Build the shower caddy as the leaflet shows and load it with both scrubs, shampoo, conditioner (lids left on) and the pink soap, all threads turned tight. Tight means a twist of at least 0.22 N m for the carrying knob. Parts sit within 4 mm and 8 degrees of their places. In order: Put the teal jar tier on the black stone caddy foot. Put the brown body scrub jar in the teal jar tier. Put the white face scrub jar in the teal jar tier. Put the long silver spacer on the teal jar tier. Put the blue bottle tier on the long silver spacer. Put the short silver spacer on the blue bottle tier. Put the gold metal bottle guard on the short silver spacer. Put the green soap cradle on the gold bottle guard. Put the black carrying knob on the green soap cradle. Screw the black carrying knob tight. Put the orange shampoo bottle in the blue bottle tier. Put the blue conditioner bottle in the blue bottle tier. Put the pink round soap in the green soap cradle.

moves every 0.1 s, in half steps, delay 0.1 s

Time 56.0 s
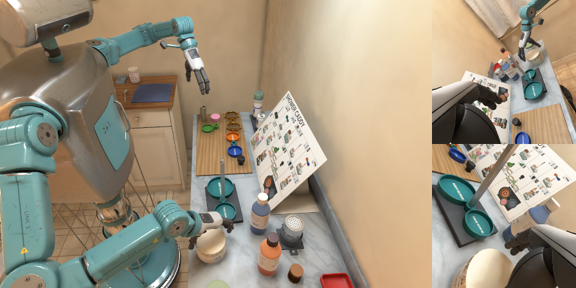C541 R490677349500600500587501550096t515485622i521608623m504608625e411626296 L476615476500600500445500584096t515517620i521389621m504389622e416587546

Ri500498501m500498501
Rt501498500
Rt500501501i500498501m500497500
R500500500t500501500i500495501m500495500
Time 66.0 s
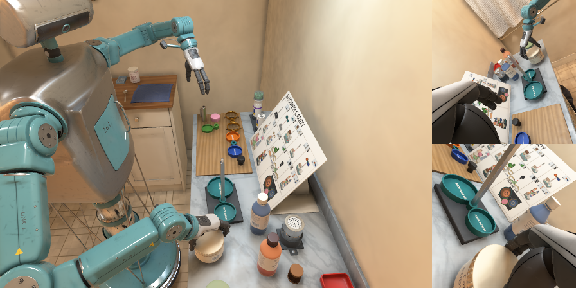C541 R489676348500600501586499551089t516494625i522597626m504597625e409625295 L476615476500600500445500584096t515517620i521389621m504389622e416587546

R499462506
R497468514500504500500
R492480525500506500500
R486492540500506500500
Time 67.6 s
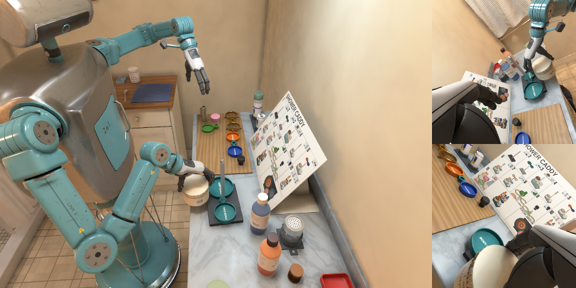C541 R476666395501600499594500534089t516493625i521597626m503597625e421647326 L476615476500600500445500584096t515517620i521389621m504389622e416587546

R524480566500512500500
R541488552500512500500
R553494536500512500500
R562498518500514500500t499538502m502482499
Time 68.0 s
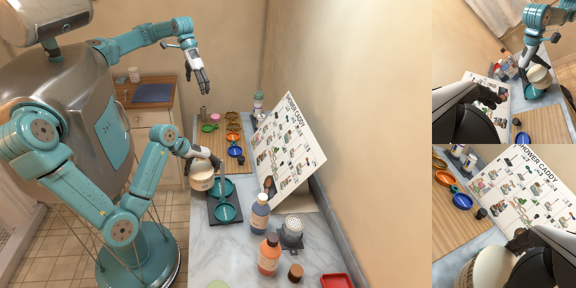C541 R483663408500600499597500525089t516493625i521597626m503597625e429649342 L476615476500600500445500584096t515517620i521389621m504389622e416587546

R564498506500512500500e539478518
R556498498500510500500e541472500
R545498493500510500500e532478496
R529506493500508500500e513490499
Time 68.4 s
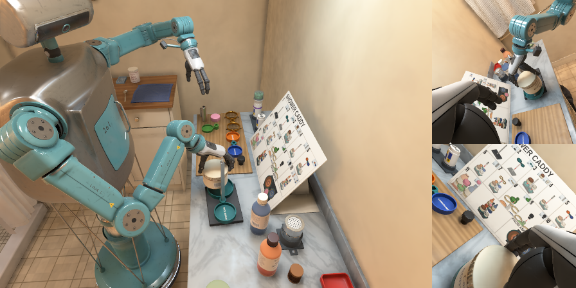C541 R495663409499600499599501517089t515493625i521597626m504597625e437645347 L476615476500600500445500584096t515517620i521389621m504389622e416587546

R517516496
R506522500500502498500
R502524500
R500516500500502500500
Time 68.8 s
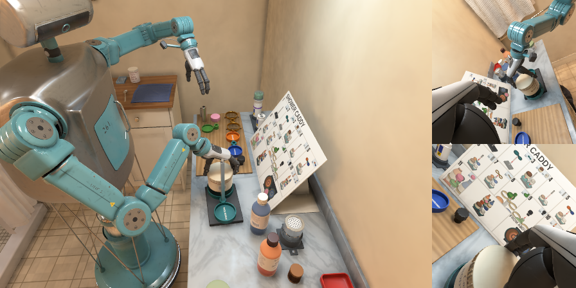C541 R498668408500600499599500514089t515493625i521597626m504597625e437644347 L476615476500600500445500584096t515517620i521389621m504389622e416587546

Rt501538502
hold
hold
R498500500498500500500
R498504500
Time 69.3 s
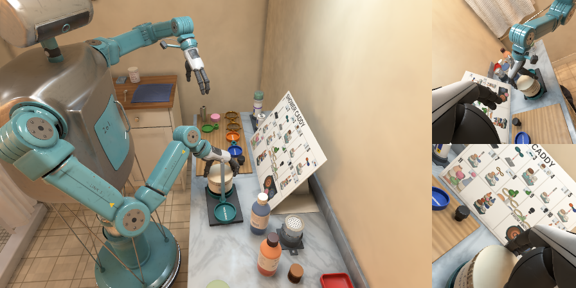C541 R499669408500600499599501513089t515493625i521597626m504597625e437644347 L476615476500600500445500584096t515517620i521389621m504389622e416587546

R500508500498500500500
R500508500
R500508500t502538502m501482499
R500508500
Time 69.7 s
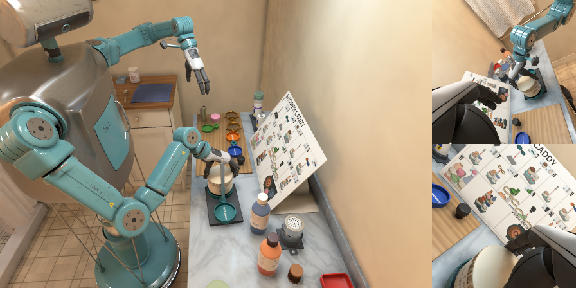C541 R498671408500600498599501513089t515493625i521597626m504597625e436645347 L476615476500600500445500584096t515517620i521389621m504389622e416587546

R500508500
R500508500
R498508500
R498508500
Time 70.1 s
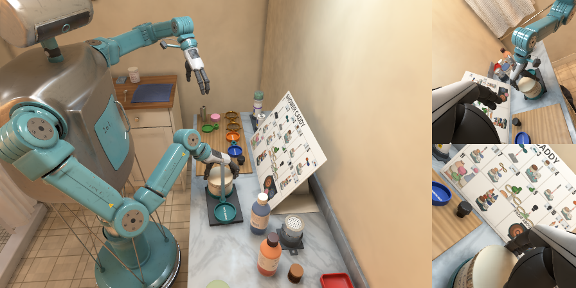C541 R498673408500600498599501513089t516493625i521597626m504597625e436645347 L476615476500600500445500584096t515517620i521389621m504389622e416587546

R500508500t500519503i499488501m501491500
Rt499500500i500499500m500499500
Rt500499500i500501500m500501500
Rt500499500i500502500m500502500
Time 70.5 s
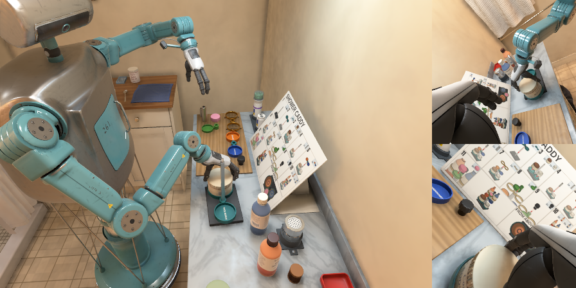C541 R498674408500600498599500513093t515491624i522598626m504598625e435646347 L476615476500600500445500584096t515517620i521389621m504389622e416587546

Rm500502500
Rt500499500i500502500m500503500
Rt500494497i500507498m500509499
Rt500493496i500508497
Rt500496498i500505498
Rt500501500
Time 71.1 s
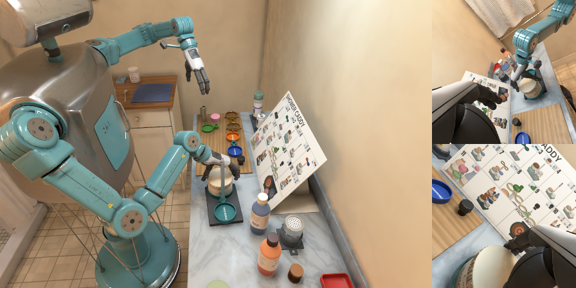C541 R498674408500600498599500513096t516484621i522606624m504607625e435646347 L476615476500600500445500584096t515517620i521389621m504389622e416587546

hold
hold
hold
hold
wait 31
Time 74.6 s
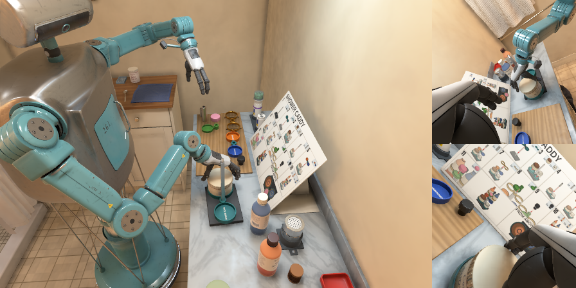C541 R498674408500600498599501513096t515486621i522607624m504608624e435646347 L476615476500600500445500584096t515517620i521389621m504389622e416587546

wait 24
R500474500500496500500
R500444500500492500500
R501416494500484500500
R503404482500478500500t500507503i500497501m500497501
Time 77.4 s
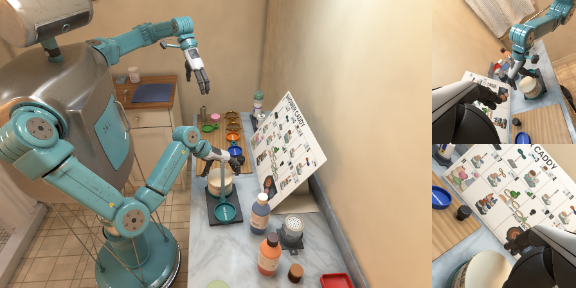C541 R498667408500600498599500517096t515486621i522607624m504608624e437644347 L476615476500600500445500584096t515517620i521389621m504389622e416587546

R507412454500476500500t500509503i499495502m500491501e532464456
R510428428500480502500i500495501m500495500
R514454405501484502500i500496500m500495500
R513474394502486500500m500499500
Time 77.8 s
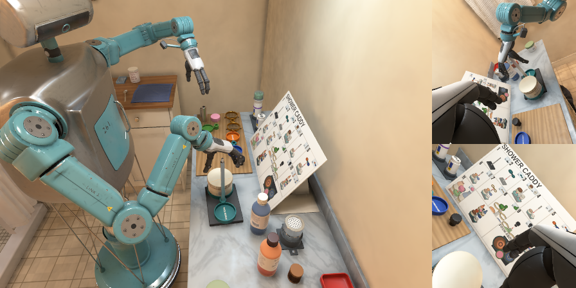C541 R500649397500600498595500532093t516494624i521600626m504602625e443638339 L476615476500600500445500584096t515517620i521389621m504389622e416587546

R510490387500486500500t500507502i500496501m500496500
R506496386500484500500t499499499i500499500m500497500
R500506386500480500500t499502500i500495500
R496514387500478500500t500515502i499488501m500494501
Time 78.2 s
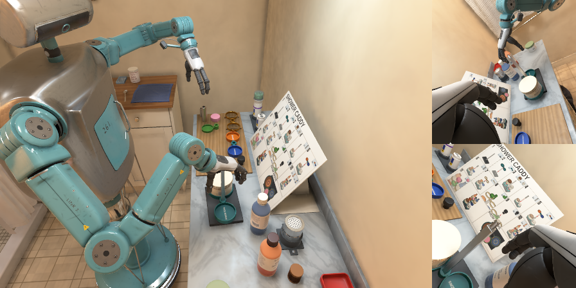C541 R502647374501600499590500543086t515497625i521597626m504598625e437634320 L476615476500600500445500584096t515517620i521389621m504389622e416587546

R491520388500476500500t500499499i500502499m500499500
R487524389502476500500i500505499m500501500
R484522391501478502500t500491498
R485518389500480502500
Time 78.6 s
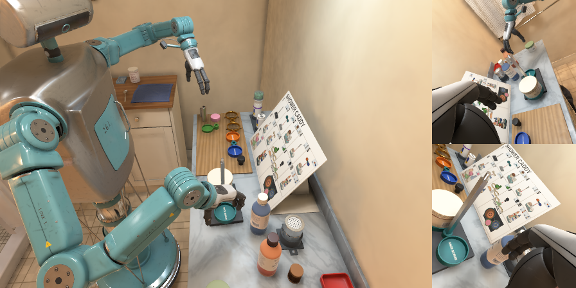C541 R500652350501600499582500558084t515498625i521596625m504597625e424628303 L476615476500600500445500584096t515517620i521389621m504389622e416587546

R489512388500482500500
R489510388500484500500
R489514390500484500500
R490524394500484500500
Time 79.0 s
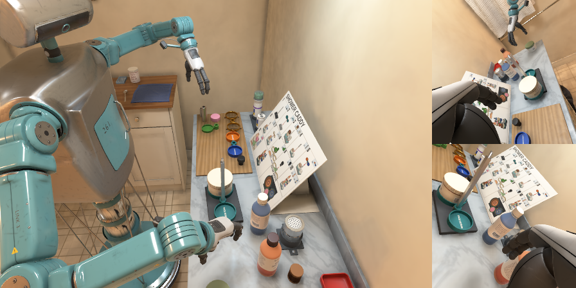C541 R497655324500600500573500569087t515496624i521597625m504598625e412619292 L476615476500600500445500584096t515517620i521389621m504389622e416587546

R494550420500480500500
R497576448498478501500
R498582477498482501500
R500566494500488500500
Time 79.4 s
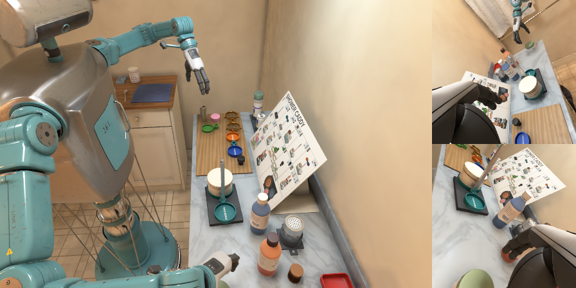C541 R496666312500600500563500577087t515496624i521597625m504598625e412620293 L476615476500600500445500584096t515517620i521389621m504389622e416587546

R500538500
hold
hold
hold
R500522500498500501500
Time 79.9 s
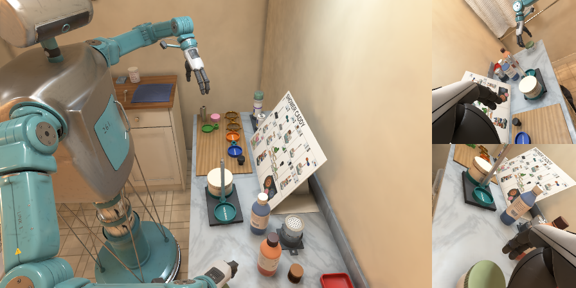C541 R496673312500600501561499580087t515496624i521597625m504598625e413624295 L476615476500600500445500584096t515517620i521389621m504389622e416587546

R500542502t500503500i500496500m500497500
R500548502i500497501m500499500
R500538500t500512501i500491501m500496500
R500524500t500503500i500498500
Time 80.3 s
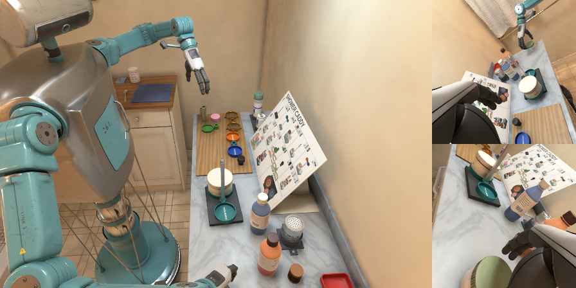C541 R496679312500600500561500580083t515498625i521595625m504596625e414626297 L476615476500600500445500584096t515517620i521389621m504389622e416587546

Rt500509501i500493500m500496500
Rt500497499i500503499m500498500
Rt500499499i500499500m500498500
Rt500496499i500496500m500495500
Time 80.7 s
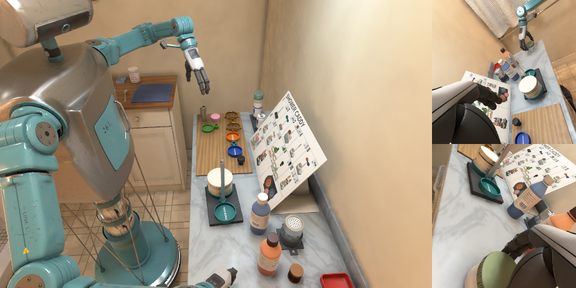C541 R496682312500600500561501580073t515504625i521590625m504593625e414627298 L476615476500600500445500584096t515517620i521389621m504389622e416587546

Rm500495500
Rt500498500m500495500
Ri500501500m500495500
Ri500502500m500495500
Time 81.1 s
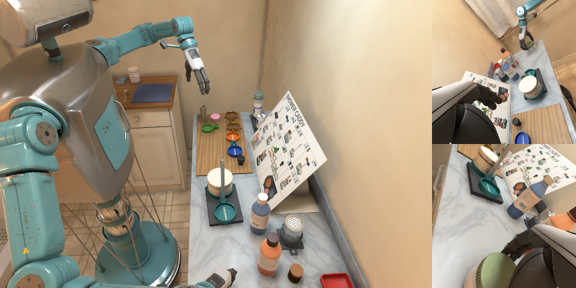C541 R496682312500600500561501580071t515501624i521586626m504587625e414627298 L476615476500600500445500584096t515517620i521389621m504389622e416587546

Rm500495500
Rt500507501i500496500m500499500
Rt501519500i500488499m500496499
Rt501529498i500482498m500493498
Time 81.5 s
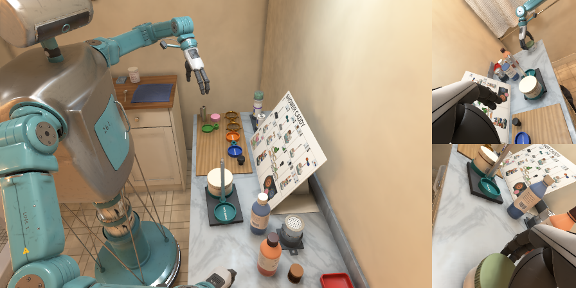C541 R496682312500600500561501580066t515504625i521584625m504584625e414627298 L476615476500600500445500584096t515517620i521389621m504389622e416587546

Rt501529497i499483498m500490498
Rt501530496i499481498m500487498
hold
Rm501487498
hold
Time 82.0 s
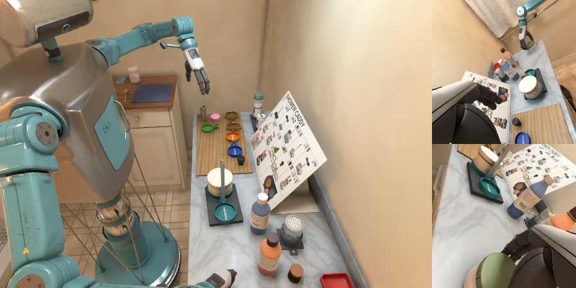C541 R496682312500600500561501580063t516506625i521583625m504584625e414627298 L476615476500600500445500584096t515517620i521389621m504389622e416587546

hold
R500488500
R500476500
R500462502498502500500
R500456508498504500500
R501454519500508500500
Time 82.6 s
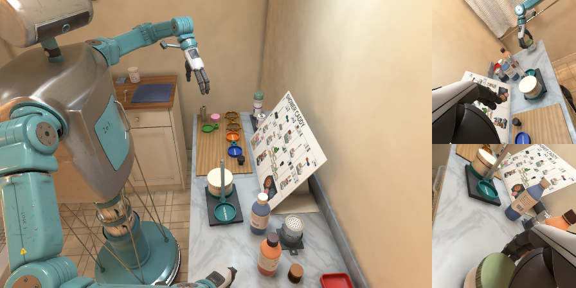C541 R496677312500600499561501579063t516505625i521583625m504584625e413625296 L476615476500600500445500584096t515517620i521389621m504389622e416587546

R503452530502512500500
R505454547502516500500
R507460562500520500500
R507466576500524500500
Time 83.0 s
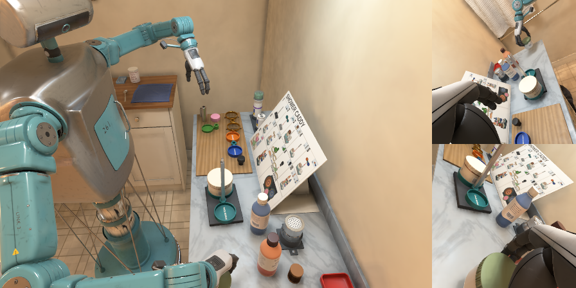C541 R496668318499600499567501574063t516505625i521583625m504584625e412623294 L476615476500600500445500584096t515517620i521389621m504389622e416587546

R509470587500526498500e508520517
R509478593502528499500
R510484599502530500500
R509492601502532500500
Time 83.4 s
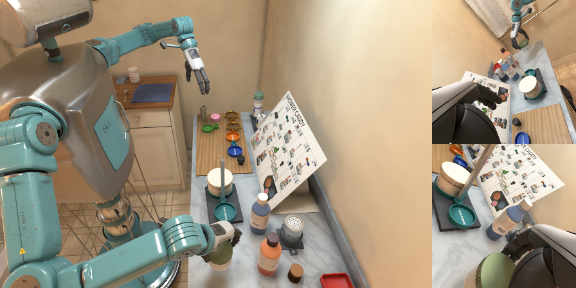C541 R498662335500600499580500560063t516505625i521583625m504584625e414627297 L476615476500600500445500584096t515517620i521389621m504389622e416587546

R511496604502532500500
R509500601502532499500
R510500598500532498500
R510502591500532500500
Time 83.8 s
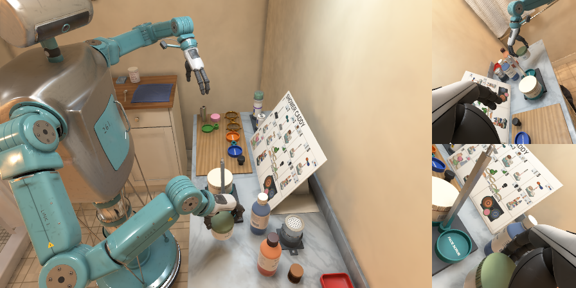C541 R500662357500600500591500541063t516505625i521583625m504584625e421635308 L476615476500600500445500584096t515517620i521389621m504389622e416587546

R508506582500530500500
R505512569500524500500
R505520555500520500500
R503524536500514500500t500530497
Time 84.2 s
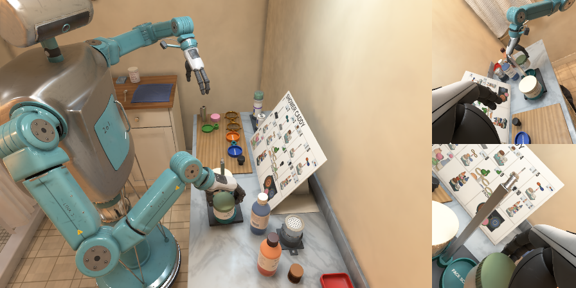C541 R502664375500600500598500519063t516505625i521583625m504584625e429643326 L476615476500600500445500584096t515517620i521389621m504389622e416587546

R503528521500508498500
R501530511
R499528504
R500518500
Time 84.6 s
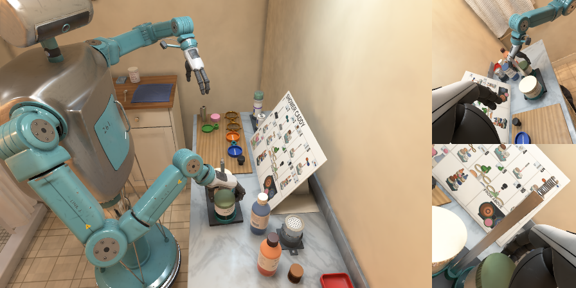C541 R503669380500600500599500514063t515505625i521583625m504583625e428645329 L476615476500600500445500584096t515517620i521389621m504389622e416587546

R500506500
R500500500
hold
R500498500500500502500
hold
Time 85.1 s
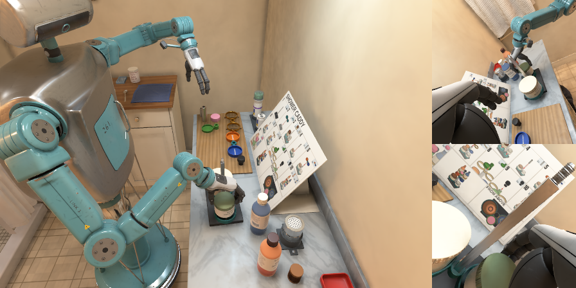C541 R502671380500600500599500514063t515505625i521583625m504583625e427646329 L476615476500600500445500584096t515517620i521389621m504389622e416587546

hold
R500500500
R500502500
R502506500
R504508501
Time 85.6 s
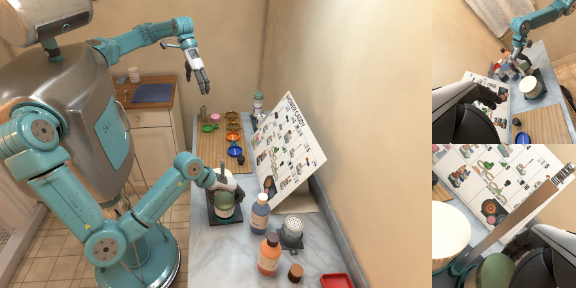C541 R502671380500600500599500514063t515505625i521583625m504583625e427645329 L476615476500600500445500584096t515517620i521389621m504389622e416587546

R501510502499500498500
R500510502
R500510502
R500510500
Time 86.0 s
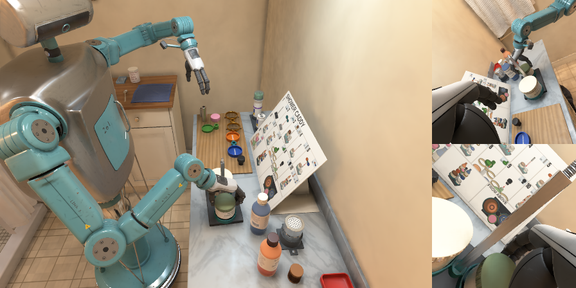C541 R503674380501600499599499514063t515505625i521583625m504583625e427646330 L476615476500600500445500584096t515517620i521389621m504389622e416587546

R500510500
R500510498
R500510500
R500510500t501516499i500491499m500494499
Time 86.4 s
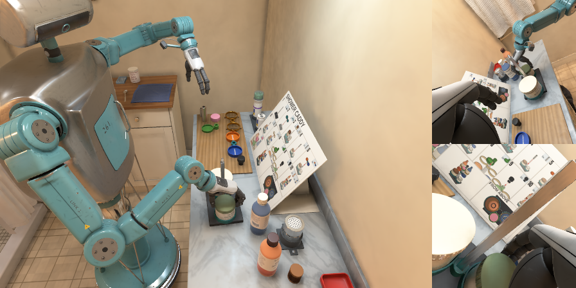C541 R503676380501600499599499514063t515505625i521583625m504583625e426646330 L476615476500600500445500584096t515517620i521389621m504389622e416587546

Rt501500500i500499500m500499500
Rt500499500i500501500m500501500
Rt500499500i500502500m500502500
Rt500499500i500502500m500502500
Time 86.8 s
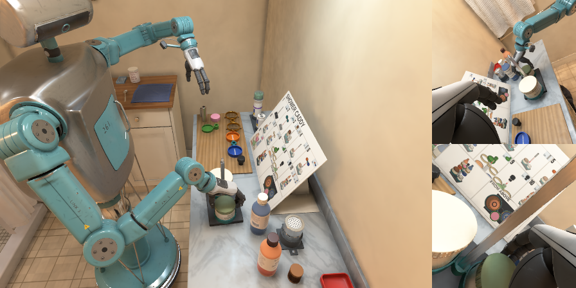C541 R503677380501600499599499514069t515502624i521585625m504585625e426647330 L476615476500600500445500584096t515517620i521389621m504389622e416587546

Rt500498500i500503500m500503500
Rt500492500i500510500m500510500
Ri500511500m500511500
Rt500496500
Rt500501500
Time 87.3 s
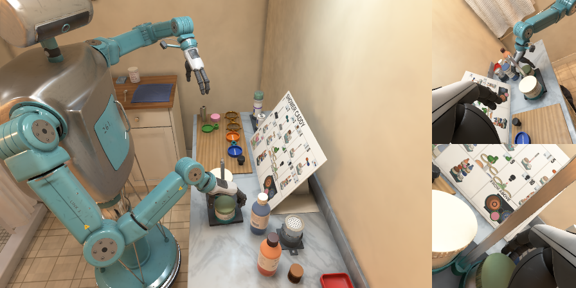C541 R503677380501600499599499514087t515495624i522596625m504596625e426647330 L476615476500600500445500584096t515517620i521389621m504389622e416587546

hold
hold
R500476500500498500500 L502478509497498503500
R499448498500494500500 L505462522494494507500
R496422491500486500500 L513480553490488514500
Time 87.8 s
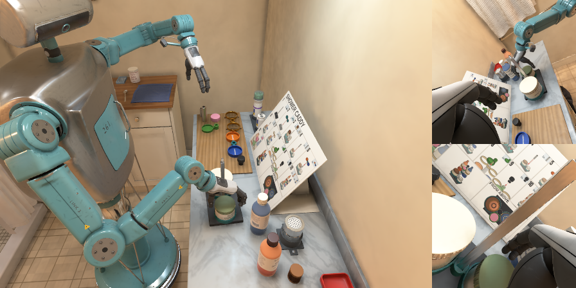C541 R503674380501600500599499515086t515497624i522597625m504597625e426646330 L476612477499600498444501583096t515517620i521389621m504389622e416586546

R488410481500478502500 L521516580487484519500t500497501i500502501m500502501
R476410463500470502500 L522550590484482521500t500492504i500507504m500507503
R468418447500466500500 L521570588484482521500t500489504i500511504m500511503
R461426434502464500500 L519578581485482519500t500490503i500511503m500511502
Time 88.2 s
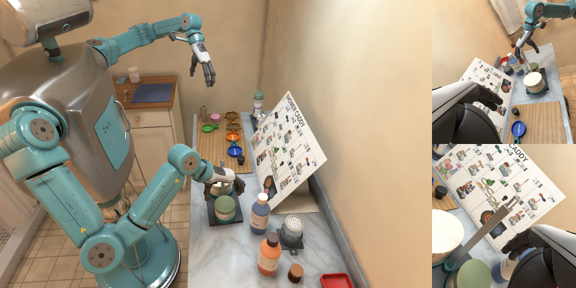C541 R500656374501600499595500531086t515497624i522597625m504597625e430641323 L480617493486598488435500576096t515513623i521393623m504393624e411587547

R459430428501464502500 L515582578483482516500t500489501i500508501m500511500
R455436425500462502500 L509586577483484516500t500489500i500510500m500512500
R453440424500462500500 L505586578483484516500i500511500m500512500
R452448420500462500500 L497586576481484516500t500502499i500511500m500512500
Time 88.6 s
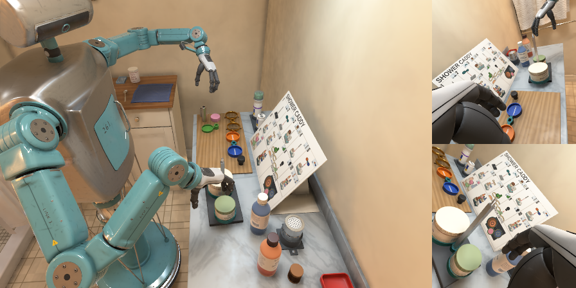C541 R491642360501600500583500555086t515497624i522597625m504597625e425631307 L482634509476593473426500568076t515499625i521407625m504408625e408591548

R451458415500464502500e447456441 L489586574481482516500t500501500i500512500m500512500
R448468414500464502500e440466452 L485588568482482514500t500495500i500511500m500512500
R442478413501462502500e435476463 L485586560484484514500t500489500i500510500m500505500
R439488414500464502500e436486475 L488576538487488511500t500489500i500505500m500505500
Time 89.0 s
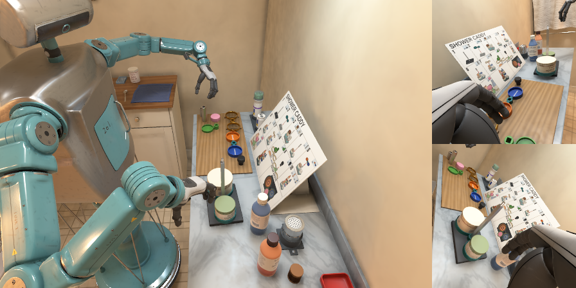C541 R480633343501600500566499575086t515497624i522597625m504597625e414622294 L480652523471586457418501558059t515496625i521422626m505423625e408597548

R442496419500466502500e445498488 L496562517492494506500t500489500i500503500
R453502434500472502500 L499538506t500499500m499500500
R465504452500480502500 L500514502500498500500t501492499i500507499m500504499
R480502472500490502500 Lt500498500i500501500m500501500
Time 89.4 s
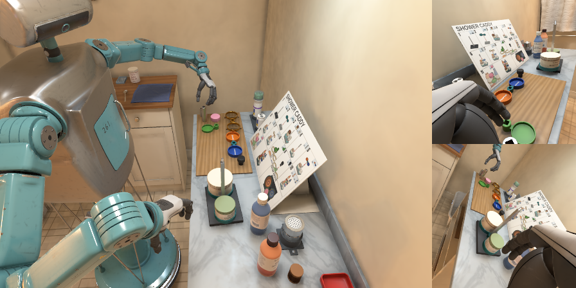C541 R468632327501600500546499589086t515497624i522597625m504597625e402622291 L479663527469582451416500554044t515486624i521427625m504426625e411603545

L500498500t500495500
R499502498 Lt500492499i500503499m500502500
Lt500497500i500499500m500499500
Li500498500
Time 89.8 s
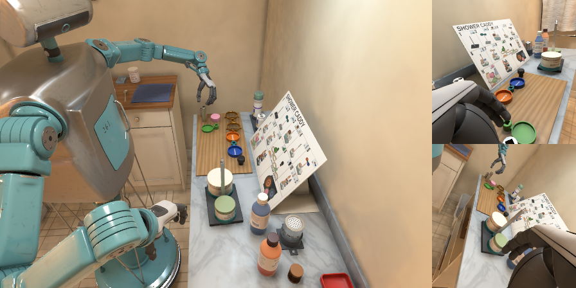C541 R467632326500600500545500589086t515497624i522597625m504597625e401622291 L479663527469582451416500554035t515479624i521429625m504428625e411603545

L500512500
L500536500
L500550500500502502500
L502548500e522518485
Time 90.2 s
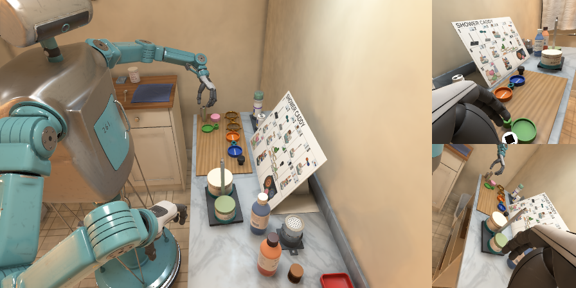C541 R467632326500600500545500589086t515497624i522597625m504597625e401622291 L479669527469582451416500554038t515480624i521426625m504426625e413606543

L500534500
L500516500
R500498500 L500504500
hold
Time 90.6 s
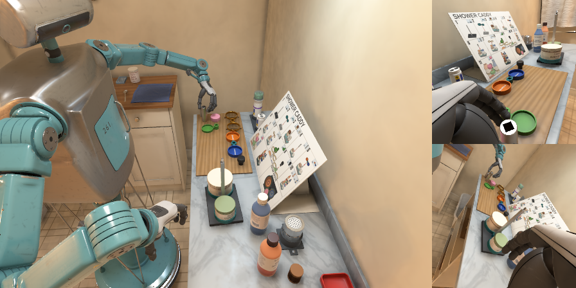C541 R467632325500600500545500589086t515497624i522597625m504597625e401622291 L479673527468582452416500555038t515480624i521426625m504426625e415608542

Lt500495500i500504500m500505500
L500500500
Lt500495500i500504500m500505500
Lt500496500i500504500m500505500
Lt500496500i500504500m500505500
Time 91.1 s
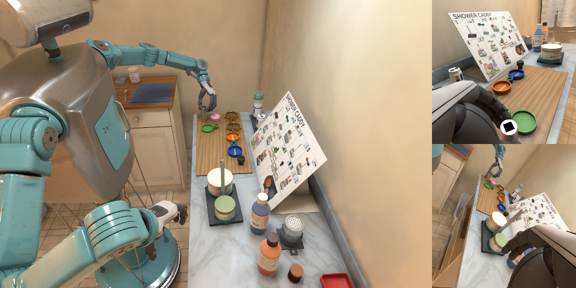C541 R467632325500600500545500589086t515497624i522597625m504597625e401622291 L479673527468582452416500555030t515475624i521430625m504431625e415608542

Lt500496500i500504500m500505500
Lt500496500i500504500m500505500
Lt500501500i500504500m499500500
Lt500501500i500505500m500499500
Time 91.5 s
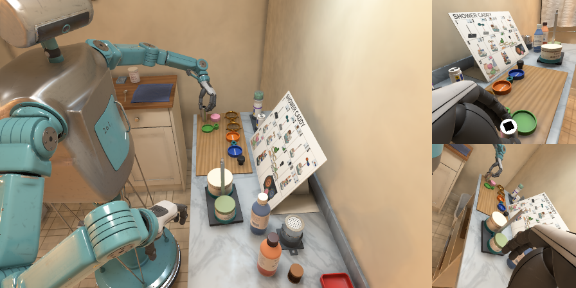C541 R467632325500600500545500589086t515497624i522597625m504597625e401622291 L479673527468582452416500555021t515472625i521435625m504436626e415608542

Lt500497499i500501499m500501499
Lt501491498i500502499m500503499
Lt501489498i500503499m500504499
Lt501492498i500503499
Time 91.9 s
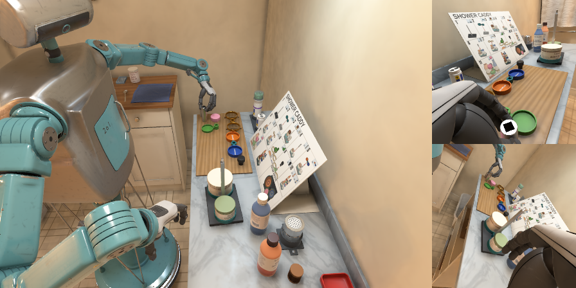C541 R467632325500600500545500589086t515497624i522597625m504597625e401622291 L479673527468582452416500555020t515472624i521436625m504436625e415608542

Lt500493498i500505499
hold
Lt500492498
Lm500504499
